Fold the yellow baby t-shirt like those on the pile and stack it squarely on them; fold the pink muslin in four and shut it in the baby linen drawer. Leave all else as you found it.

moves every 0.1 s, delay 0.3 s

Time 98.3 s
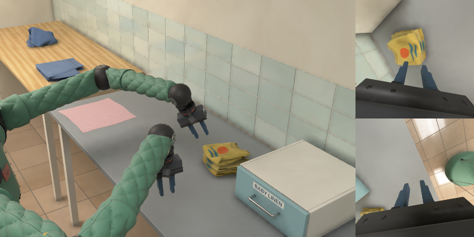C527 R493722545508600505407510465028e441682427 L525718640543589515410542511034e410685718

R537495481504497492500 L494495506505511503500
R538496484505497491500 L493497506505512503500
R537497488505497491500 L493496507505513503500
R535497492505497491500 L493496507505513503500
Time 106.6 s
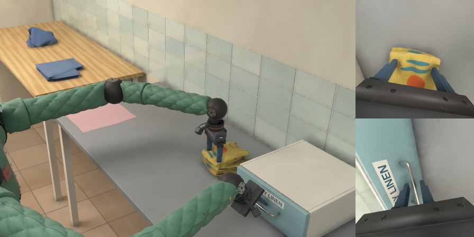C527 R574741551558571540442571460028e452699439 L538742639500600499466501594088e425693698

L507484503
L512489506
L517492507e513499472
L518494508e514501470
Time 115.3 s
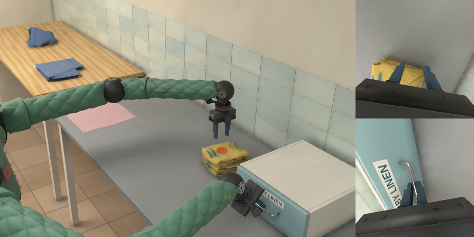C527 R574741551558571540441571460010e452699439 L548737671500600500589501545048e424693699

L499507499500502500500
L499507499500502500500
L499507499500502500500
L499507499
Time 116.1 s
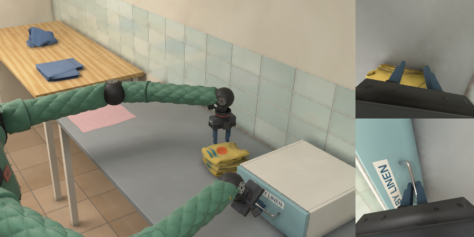C527 R574741551558571540441571460010e452699439 L548745670500600500593500536048e424696699

hold
L498498500
hold
L499498499
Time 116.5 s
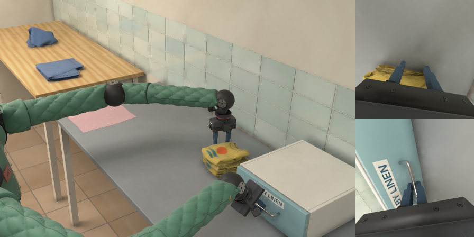C527 R574741551558571540441571460010e452699439 L549746669499600500594500535048e425696699

L499498498
L500498497500501499500
L500499497
L500499497
L500499497
L500498496
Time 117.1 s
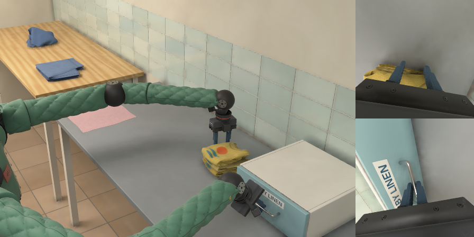C527 R574741551558571540441571460010e452699439 L549746668500600500594500534048e425696699

L499498496
L500498496
L500498496
L500499495
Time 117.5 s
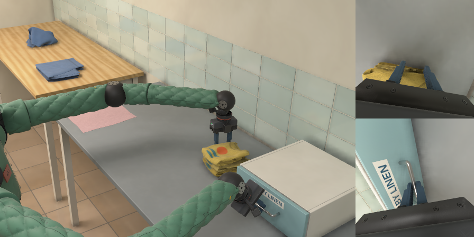C527 R574741551558571540441571460010e452699439 L550746667500600500594500534048e425697697

L500499496
L500498496
L500498496
hold
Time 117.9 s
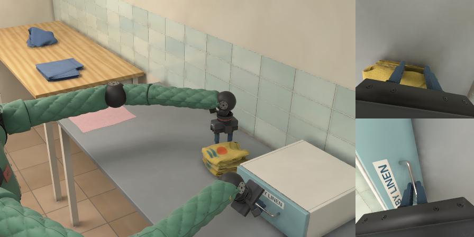C527 R574741551558571540441571460010e452699439 L550746665500600500594500534048e426697696

L499499498
hold
hold
hold
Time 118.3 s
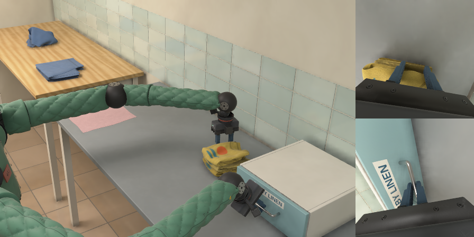C527 R574741551558571540441571460010e452699439 L551746663500600500594500534048e427697695

hold
L497498506
L495497512499500500497
L494495513
R499498501 L495493510
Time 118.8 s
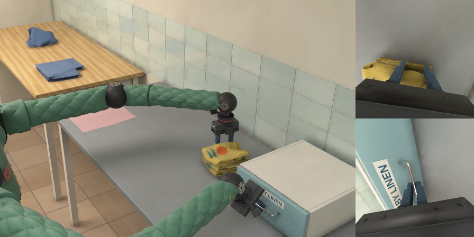C527 R574741551558571540441571460010e452699439 L551746663500600500594500534048e427697694

L495487506
L495481504e503493492
L494476502
L493474501500500500497
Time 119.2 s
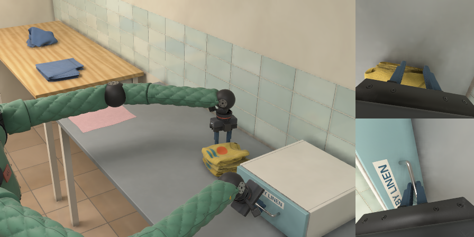C527 R574741551558571540441571460010e452699439 L549745668500600499594500534045e425697698

L493476500
L494477498
L494480494500500500496
L494481491500500500495
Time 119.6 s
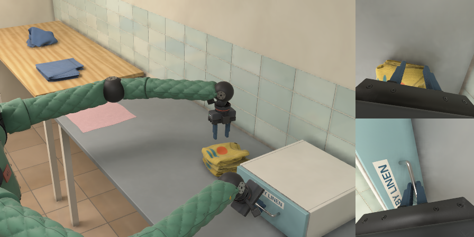C527 R574741551558571540441571460010e452699439 L547735668500600499594500534045e424692700

L495483490
L495484489
L495487489
L496489491e508496486
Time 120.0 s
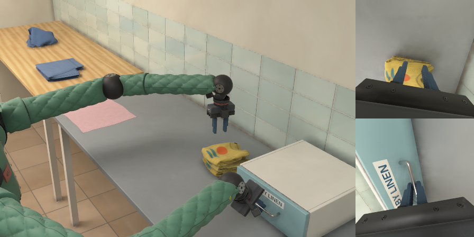C527 R574741551558571540441571460010e452699439 L545727665500600500594500534037e423688700

L497494495
L498496498
hold
hold
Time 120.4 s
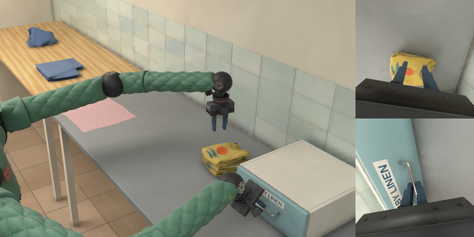C527 R574741551558571540441571460010e452699439 L544723661500600499594500534037e423685699

hold
R497498499
R495498498
R494498497
R493498497500500500500
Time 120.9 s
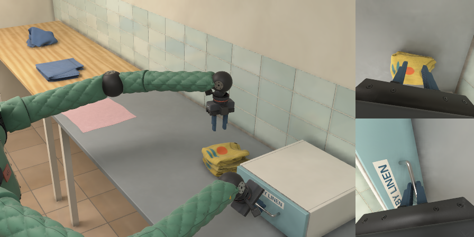C527 R574741551558571540441571460010e452699439 L544723661500600499594500534037e423685699

R492498497
R492498496
R492498496
R493498497
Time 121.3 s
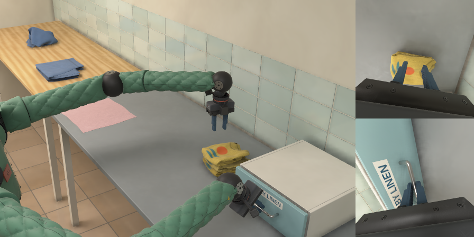C527 R572741550559571540442571460010e451699438 L544723661500600499594500534037e423685699

R493498497
R493498497
R493498496
R493498496
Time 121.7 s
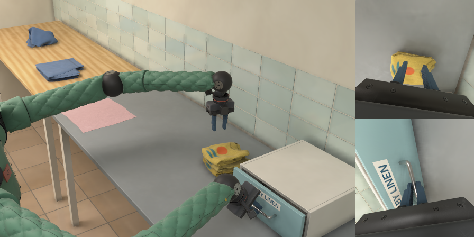C527 R570741549559571540442571460010e450699435 L544723661500600499594500534037e423685699

R494498497
hold
hold
R497498499 L498499500500500500497
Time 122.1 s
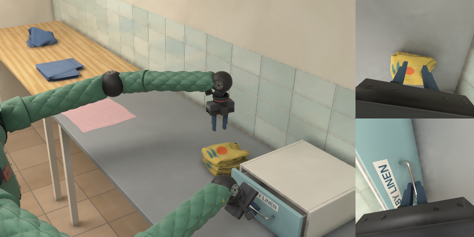C527 R568741548559571540442571460010e448699434 L544723661500600499594500534037e423685699

R494498497 L493498501
R490498495 L486498501500501500500
R487498493 L481497502
R485498492 L479497502
R483498490 L477497502
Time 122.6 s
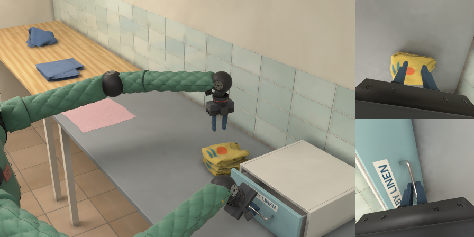C527 R567741547559571540442571460010e448699433 L544723661500600500594500534034e423685700

R483498490e493500492 L475498503500501500497
R482498489 L472498503
R481498488 L472497502
R480498488 L471497502499501500500e489502515
